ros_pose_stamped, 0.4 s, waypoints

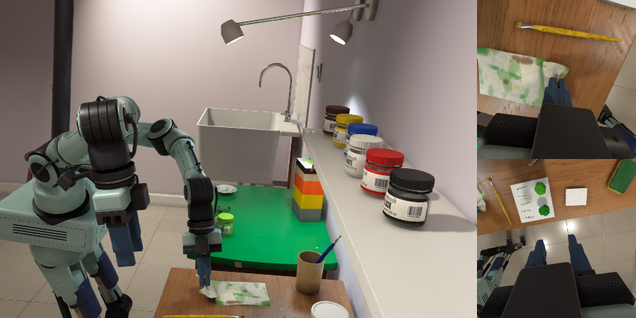R 303 -636 286, 18 0 -98, 0 -100 0, 39. L 405 -324 45, 13 -25 -96, -99 -10 -11, 4. Camera 490 -1308 668, -2 96 -29, 100 4 6
right_pose: {position: {x: 0.3031, y: -0.6361, z: 0.2857}, orientation: {x: -0.996, y: -0.001, z: -0.089, w: 0.001}}
right_gripper: {position: 0.0391}
left_pose: {position: {x: 0.4049, y: -0.3235, z: 0.0447}, orientation: {x: 0.729, y: -0.669, z: 0.136, w: 0.050}}
left_gripper: {position: 0.0036}

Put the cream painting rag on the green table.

right_pose: {position: {x: 0.3030, y: -0.6364, z: 0.2852}, orientation: {x: -0.996, y: -0.001, z: -0.089, w: 0.001}}
left_pose: {position: {x: 0.4727, y: -0.2897, z: 0.1736}, orientation: {x: 0.709, y: -0.662, z: 0.239, w: -0.046}}
left_gripper: {position: 0.0000}
